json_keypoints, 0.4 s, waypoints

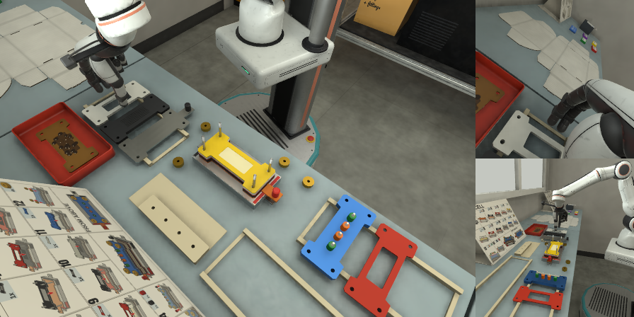R 603 108 52, 1 -2 -100, 29 -96 2, 64, tips 21 24 176, 34 109 178, 9 110 178, -14 57 94, -30 56 85. Base. Camera 632 753 561, -32 -48 -82, -85 53 2
{"arm": {"points": [602.7, 110.1, 172.1, 590.9, 147.9, 51.2, 615.6, 67.3, 53.1], "thumb": [21.3, 23.8, 176.4], "index": [33.9, 109.3, 177.9], "middle": [9.4, 109.7, 178.1], "ring": [-13.9, 57.3, 93.7], "little": [-29.9, 55.7, 85.0]}, "base": [0.0, 0.0, 0.000]}

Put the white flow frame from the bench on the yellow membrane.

{"arm": {"points": [601.5, 111.8, 159.6, 590.6, 147.1, 38.6, 614.0, 70.9, 40.6], "thumb": [21.3, 25.5, 176.9], "index": [33.9, 106.8, 177.9], "middle": [9.4, 107.7, 178.1], "ring": [-14.9, 57.3, 93.6], "little": [-30.1, 56.0, 84.2]}, "base": [0.1, 0.1, 0.000]}
